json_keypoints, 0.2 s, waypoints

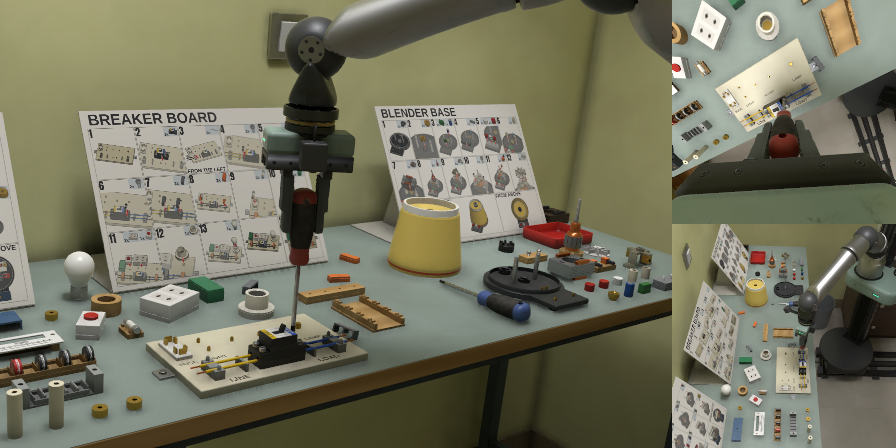R 698 45 197, 0 1 -100, -96 -29 0, 31. Camera 601 1122 500, 5 -96 -27, -99 -7 9
{"arm": {"points": [697.9, 44.2, 317.2, 722.8, 52.7, 197.4, 673.7, 37.6, 197.1]}}

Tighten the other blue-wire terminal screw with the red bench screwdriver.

{"arm": {"points": [698.7, 46.4, 312.2, 708.5, 47.0, 192.2, 688.2, 46.1, 192.3]}}
